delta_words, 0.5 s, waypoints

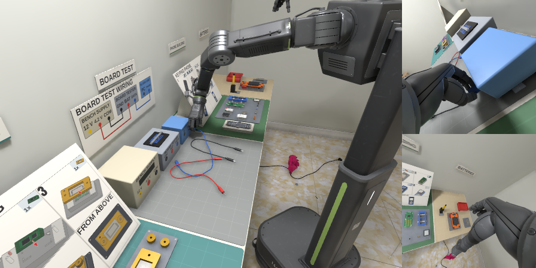R 407 77 1333, 0 100 0, -46 0 89, 81, tips 13 -10 103, 18 89 104, 3 89 105, -11 90 102, -24 88 86. L -37 545 951, 1 100 -1, 31 0 95, 11, tips 13 -28 104, 20 -52 105, 6 -52 105, -9 -36 47, -18 -35 43. Base. Camera 596, 0 52 85, 100 1 0

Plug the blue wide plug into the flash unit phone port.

R right 0 L left 3 away 1 close 11t503477490i498511496m499512494r500501500l500500500 B500500500
